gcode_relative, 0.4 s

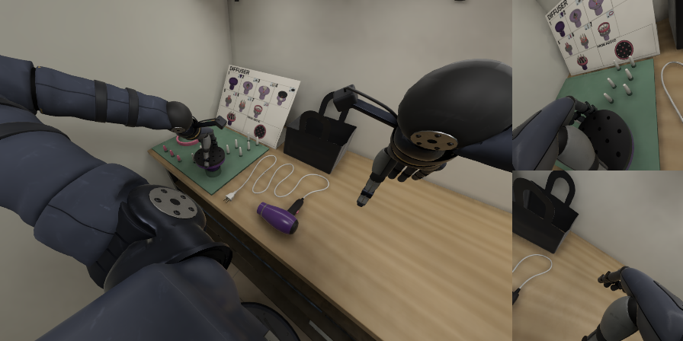R 435 76 235, 0 0 -100, 100 0 0, 96, tips 15 -12 123, 21 106 124, 4 106 125, -13 107 122, -28 104 102. L 300 541 103, 3 -3 -100, -69 -73 0, 96, tips 14 14 122, 21 -105 124, 4 -105 126, -12 -102 122, -28 -99 105. Base. Head 49 44. Camera 104 62 497, 47 54 -70, 76 -65 0

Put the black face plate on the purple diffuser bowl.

T2 G91 G1 X0.6 Y2.1 Z-2.5 A0.2 B-0.2 C10.6 S88.4
T2 M100 (thumb) 1.1 -0.7 -0.2
T2 M100 (index) 0.0 -0.6 -0.9
